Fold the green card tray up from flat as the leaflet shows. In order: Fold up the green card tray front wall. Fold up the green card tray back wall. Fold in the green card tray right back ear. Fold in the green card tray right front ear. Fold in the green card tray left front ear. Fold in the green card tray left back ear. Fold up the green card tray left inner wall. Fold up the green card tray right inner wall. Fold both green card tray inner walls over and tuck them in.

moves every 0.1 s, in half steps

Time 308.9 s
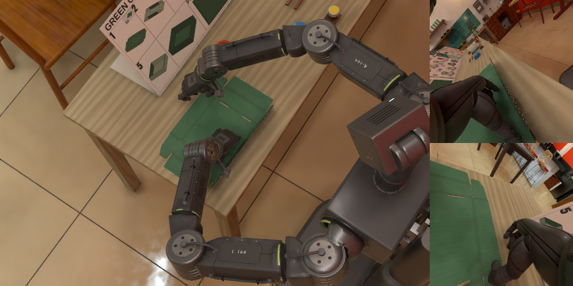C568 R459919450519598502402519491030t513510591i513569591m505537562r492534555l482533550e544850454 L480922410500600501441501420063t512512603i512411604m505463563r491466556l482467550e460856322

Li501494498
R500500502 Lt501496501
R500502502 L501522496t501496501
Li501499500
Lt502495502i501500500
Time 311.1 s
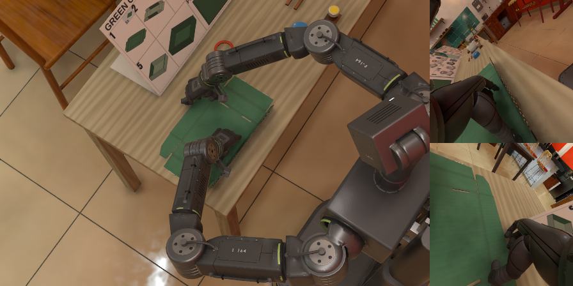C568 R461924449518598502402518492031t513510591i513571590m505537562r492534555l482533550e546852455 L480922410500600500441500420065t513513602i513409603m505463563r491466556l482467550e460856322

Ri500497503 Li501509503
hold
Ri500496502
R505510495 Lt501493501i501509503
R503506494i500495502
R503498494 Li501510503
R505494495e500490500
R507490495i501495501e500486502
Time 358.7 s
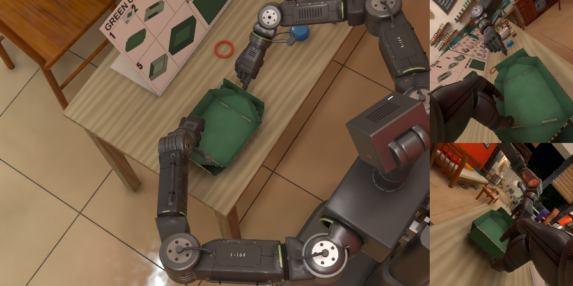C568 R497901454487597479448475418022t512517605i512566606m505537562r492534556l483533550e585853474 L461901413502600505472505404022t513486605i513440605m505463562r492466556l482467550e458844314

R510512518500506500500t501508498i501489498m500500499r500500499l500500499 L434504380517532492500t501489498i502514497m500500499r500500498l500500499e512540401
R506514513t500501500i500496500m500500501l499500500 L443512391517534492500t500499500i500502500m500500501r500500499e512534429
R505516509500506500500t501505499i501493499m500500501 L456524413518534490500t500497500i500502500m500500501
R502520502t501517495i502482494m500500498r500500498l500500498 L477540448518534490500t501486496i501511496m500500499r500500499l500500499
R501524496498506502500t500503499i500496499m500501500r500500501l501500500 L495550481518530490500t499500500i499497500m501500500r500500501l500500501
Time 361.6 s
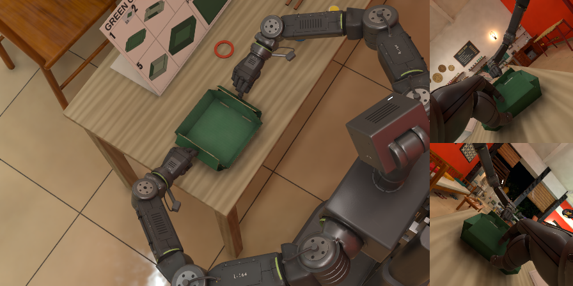C568 R492909448469585458449448431013t512521605i513557605m505536563r492534555l482533550e585865471 L456909399532585542449553432014t512479605i512443606m505463562r492466556l482467550e464866305

R489518480486502510500e491546479 L516518516514498490500i500499500e514542516
R494518487493500505500i500502501e490536482 L511518510507500495500e512534516
R497516495e492524487 L505516505e511528512
R500516498i500499500e493520489 L502518500e509520509
R502516500i500497499e495514493 L500516500i501503499e507516509
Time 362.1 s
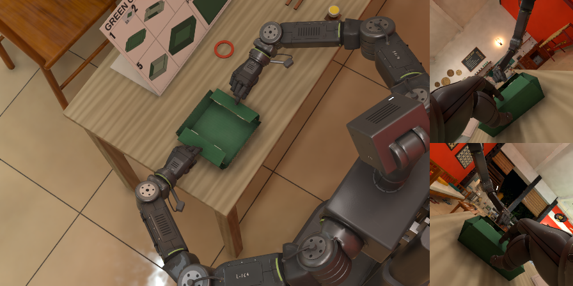C568 R490912445465581452452441435016t512521605i512562606m505536563r492534555l482533550e584873467 L458912402536580548452559435016t512479605i512439606m505463562r492466556l482467550e466873307

R504514503i500495499 L500516498i501505499
R504512503i501493499 L498512498i501507499
Ri501492499 Li501508499
R497502492505500497500i501492499e497508495 L505502505495500503500i501509499
R490494482507500495500i501492499e494504497 L514494514491500507500i501508499
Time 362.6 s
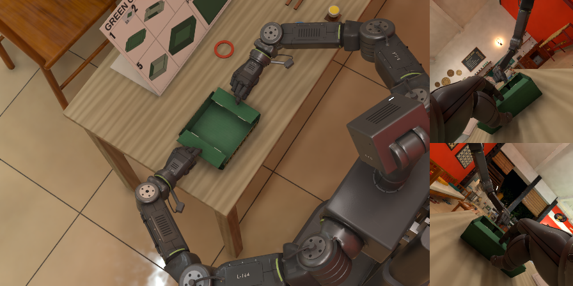C568 R490913446465581453452441435014t512520605i512559605m505536563r492534555l482533550e584874467 L458913402536580548452559435015t512479605i513440605m505463562r492466556l482467550e467874307

R485490476511500491500e490496501 L519490521489500509500
R484488473516500490500 L521490523486500510500i500505499
R484490473518500486500 L519492523482500514500i500502499
R485492476522500485500 L517494521477500517500i500501500
R487496480525500481500i500501500 L516498518475500519500i500499500
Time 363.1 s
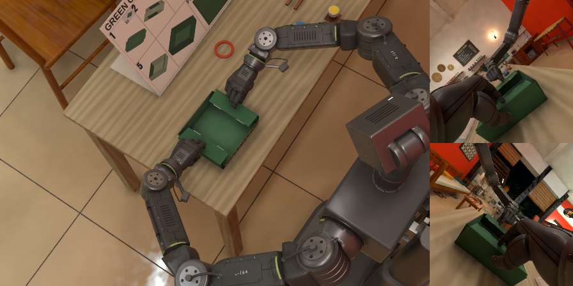C568 R487912441472588461448452430012t512520605i513554605m505536563r492534555l482533550e582871468 L461912406529588538448548430012t512479605i513446604m505463562r492466556l482467550e464870309

R488500482527500480500 L514502516473500520500i500498501
R490506484529500480500i499503501 L512508512473500522500
R493510489529500480500 L511510508473500522500i499498501e486460528
R497512492527500482500i499503501 L507514505475500519500i499498501
R499514494523500483500 L504514503477500517500
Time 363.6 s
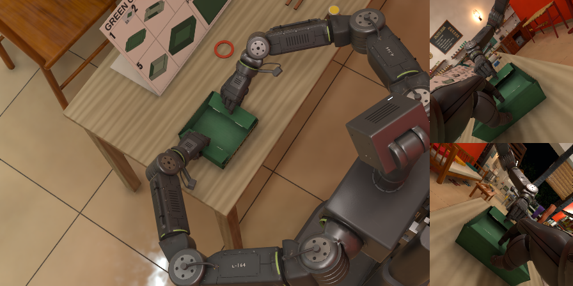C568 R486913439484596478443473423013t512520605i513557605m505536563r492534555l482533550e576864469 L463914408517596522443528423013t512479605i513444605m505463562r492466556l482467550e462862313

Li500499500
Li500499500
hold
L502502498
hold
Li500501499
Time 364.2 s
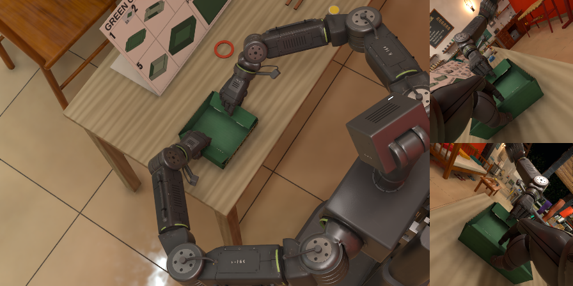C568 R486915439490598486441482421014t512520605i512558606m505536563r492534555l482533550e574862469 L463915408511598514441518421015t512479605i512441606m505463562r492466556l482467550e461860315

Rt500506500i500498500 Lt500495500i500502500
R500502498 L504502503i500501500
R500504498t501503499i501495499 Lt500495500i501500500
R500506498t501507498i502490498m500500498r500500499l500500499 L502504502i501504499l501500499
R500506500502500498500t501508497i501490497m500500497r500500498l500500498 L500506500498500500500t501492498i501509498m500500498r500500498l501500498
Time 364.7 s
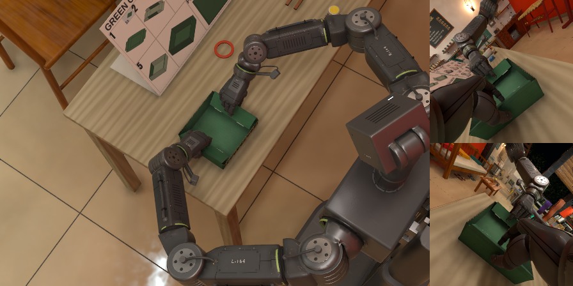C568 R485915439490598486441482421011t513522604i513555605m505536562r492534555l482533549e574863469 L463915409511598514441518421012t513477605i513442605m505463562r492466556l482467550e461860316

R502508500t501509498r500500497 L500508498498500502500m500500497
R502508500505500497500t501510498i501491498m500500497l500500498 L502508498495500503500t501490497i501509498r500500497l500500498
R502510500505500497500t501511498r500500498l500500498 L502510498495500503500t501489497i501509498m500500497l500500498
R502512502505500497500t501512497i502490497m500500497r500500498 L502512498495500503500t501489497i501510498r500500498l500500498
R504516503505500497500t501512497i502489497r500500498l501501498 L501514496495500503500t501488496i501511497m500500497r500500498l500500498
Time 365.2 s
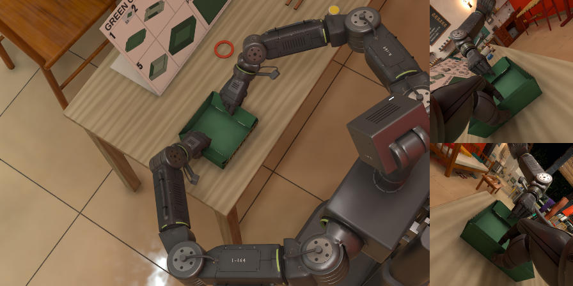C568 R486916439492599489441486420007t513525604i513554605m505537557r492534551l482533546e573862469 L462916408509599511441514420008t513474604i513445605m506463558r492466552l482467547e461860317

R502518502505500497500t501512497i502487496m500500497r500500498 L501516496495500503500t502487496i502512496r500500498
R502520502505500497500 L501518496495500503500i502513496m500500497r500500498l500499498
R502520502505500497500t501511497m500500498r500501498l500500498 L501518496495500503500
R504520503 L501520496m500500498r500499498l500499498
R504518501m500501498r500501498
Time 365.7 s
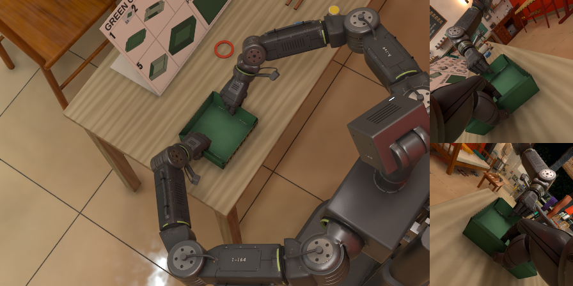C568 R486918440493599491441489420003t513528603i514551604m505537554r492534549l482534544e573862468 L462918408506599509441511420004t513471603i513448604m506463554r492466549l482466544e461860317

R502516500 Li502510497m500499498r500499498
hold
hold
Rr499501499l500501499
Li501508498r499499499l500499499
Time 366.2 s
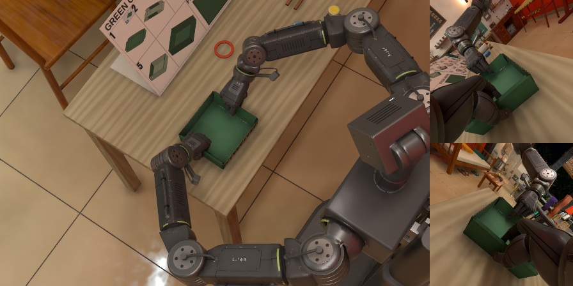C568 R486918440493599492441489420003t513528603i514550604m505538552r492535547l482534543e572862468 L462918408506599509441510420004t513471603i514449604m506461552r492465548l482466543e461860317

Rt502513495i502488495l500501500 Lt502486495i502512496m500501501
R504510501t503521491i503480491m500500501r500501500 L501510496t503479491i503519492r500499500
R504508503t503522491r500500501 Lt503478490m500501502l500501501
Rt503523489i503479490 Lt503476489i503520491
Rt503525488 L501508496t504475488
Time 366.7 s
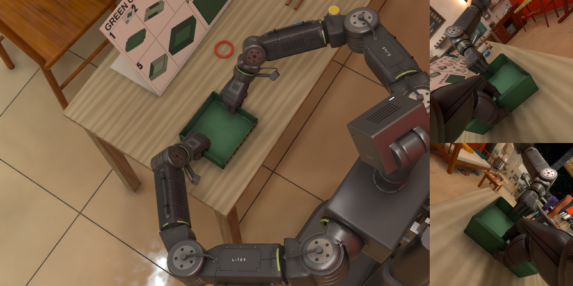C568 R486918440493599492441490420000t513531602i515544602m505540553r491535548l482535543e573862468 L462918407505600508441510420000t513469602i515456602m505460553r492464547l481466544e461860317

Rt503526487i502482490m500498501 Lt504474487
Rt504527487 Lt505473486i503515492
Rt504528486i503481489 Lt505473486i503516491
Rt505529485i504480488r500501499 Lt505472485i504517491m500502500l501499500
Rt505529484i504478487m500498500 Lt505471484i504518490l501499499
Lt505470483i504519489
R502510500t504524488i504483491 L501512496t505476489i503514493
R504516501t503520491i502487493 L499516496t504480491i502510495
R504520501t503518493i502489495 L499522496t504483493i502507497r499499499
R504526503t503516494i501491496 L499528494t503485494i501506498
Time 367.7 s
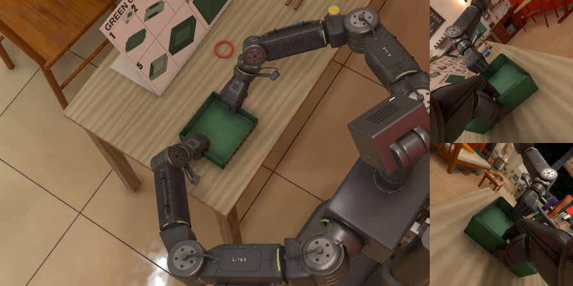C568 R486918440493599492441490420000t514531603i517544603m505540552r492536547l482535543e573862468 L462918407505600508441510420000t513469603i515455603m505460553r492464547l482465543e461860317

R504532503t501514495i499490495e496506497 L499534494t501487495i501508497
R504536503t501513495i501491496e496508497 L499538494t501488496i500507497
Rt501512495i501492496e503514496 L499540494499500496500i501506497
R505536505t501512496i501493497 Lt501489496i501505498
R505536505 L497538494i501504498
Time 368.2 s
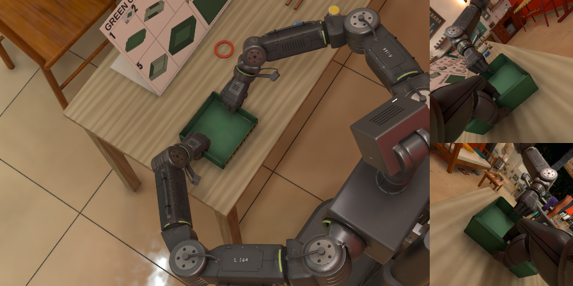C568 R486919440493599493441490420000t513530603i514543603m505539552r492536547l482535543e572862468 L462919407505599509441510420000t513470603i515456602m505460552r491463547l482465543e461860318

Rt501512496
Ri501494497
Lt501489496
Li500503499
hold
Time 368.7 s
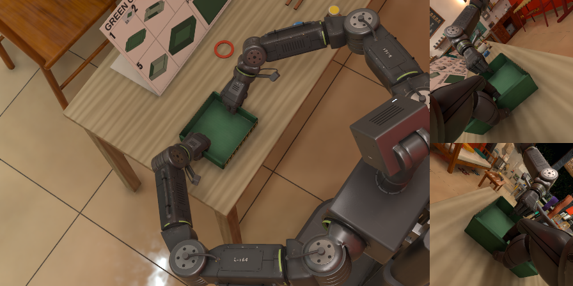C568 R486919440493599493441490420000t513530603i514544603m505539552r492536547l482535543e572862468 L462919407505600508440510420000t513471603i515456602m505460552r491463547l482465543e461861318

Lt501489497
Rt501511497i501495498
R505534505t501510497 L495536491t501490497i500502499
hold
R505536505t501510497i501496498 Lt501491497i500501499
hold
Rt500509498i500496499
Rt501509497 Li500501500
Ri500497499
hold
Lt501492498
R507534505
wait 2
R506522503t500505499i500498499m500499501 L497524494t500496499m500501501
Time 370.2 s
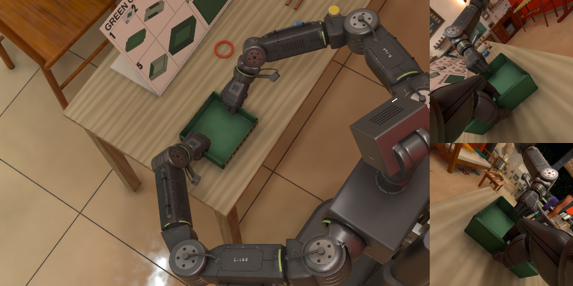C568 R486919440493599493441490420000t513529603i514544603m505539552r492536547l482535543e572862468 L462919407505600509440510420001t513471603i514455603m505460552r491463547l482465543e461861318

R506510503t500499500i500499500m500500501 L499512494t500500499i500499500m500500501
R506500501i500501500 L499502494t500501500
R506486503t500498500i500502500 L497488494t500502500i500498500
R504460501t500498500i500502500 L499462494503500496500t500502500i500498500e496482487
R504432501495502503500t500497500i500503500 L501434494505500495500t500504500i500497500e492468483
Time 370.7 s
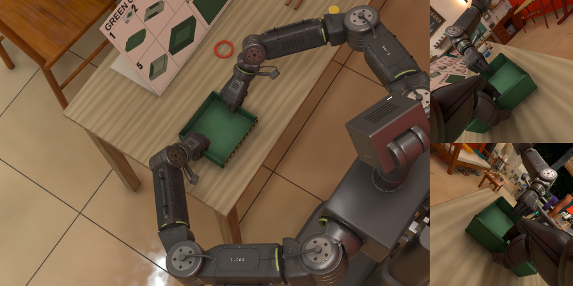C568 R486916441494599492441490420004t513526603i514548604m505539553r492536547l482535543e573861469 L461916407506599508441510420005t513474603i514452603m505460553r491463547l482465543e461860316

R512414500493504505500t500491501i499512501m500500502r500498502l500500501 L506412485507496495500t500510501i499488502m500500502r500502502l500501503
R526410502493508505500t500486501i499522501m500499504r500499503l500498505e540462520 L510408471507492495500t500514501i499479502m500501504r501503504
R550408505493518505500i499517502m500498506r500498506e569456526 L514408445509482495500i499484502m500503506r500501504l501502505
R574406508493528507500m500499505l500499502e601450528 L515408423509472495500t500507500m500501505r500500503l500500503
R595408511491536507500t500497500m500499504r500500503l500500501 L519408406509464493500t500503500m500501504r500500502l500500502
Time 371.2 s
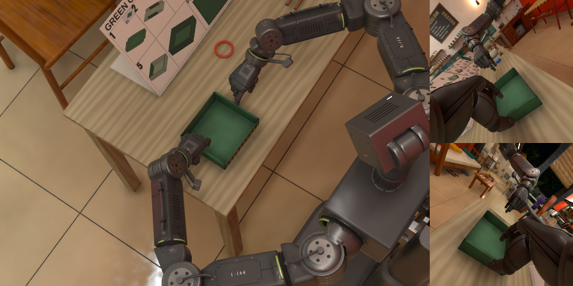C568 R495897442488599489432484428028t513512604i513568606m505538559r492534553l482533547e584853474 L463897398508599515451517415028t512488604i513433606m505462560r491465552l482466548e460850303

R602410510491536507500m500499504r500500502l501500501 L519412404509464493500m500501503r500500502l500500501
R576436507493526505500t500499500r500500502 L516438430507474495500l500500501
Rl500500501 Lr500500502l500500501
Rl500500501 L502494488
Rl500500501
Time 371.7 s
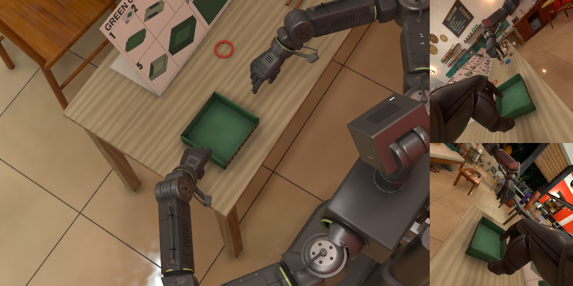C568 R506886443483598487423479439028t513511604i513568606m505537562r492534555l482533549e603847476 L466887387508598520464521409028t512489604i513432606m505464562r492466554l482466549e464845286

Lr500500501
hold
hold
R504500499
hold
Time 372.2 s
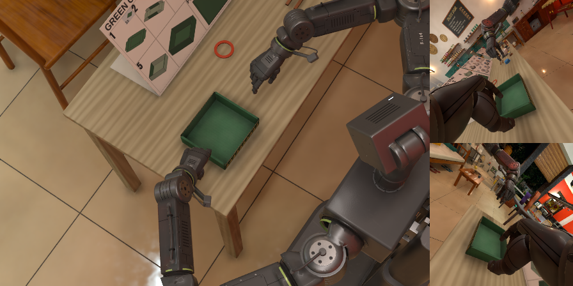C568 R506886443484598487424479439028t513511604i513568606m505537562r492534555l482533550e603847476 L466887387508598519464521409028t512489604i513432606m505464562r492466555l482466549e464845285

hold
hold
hold
hold
hold
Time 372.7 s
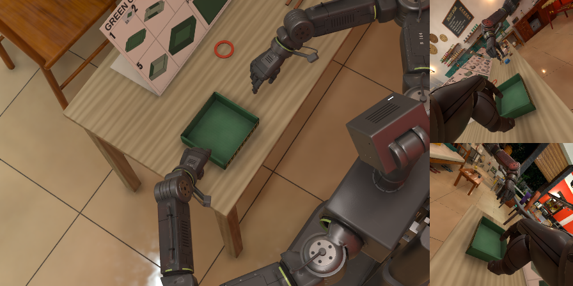C568 R506887443484598487424479439028t513511604i513568606m505537562r492534555l482533550e603847476 L466887387508598519464521409028t512489604i513432606m505464562r492466555l482466549e464845285

hold
hold
hold
hold
hold
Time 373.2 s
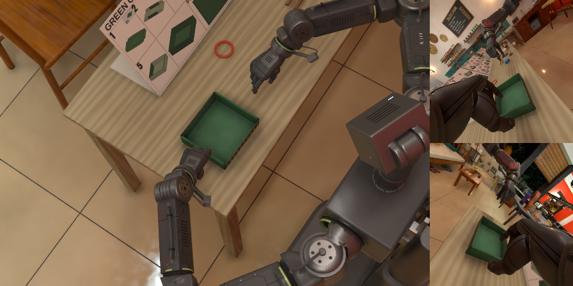C568 R506887443484598487424479439028t513511604i513568606m505537562r492534555l482533550e603847476 L465887387508598519464521409028t512489604i513432606m505464562r492466555l482466549e464845285

done
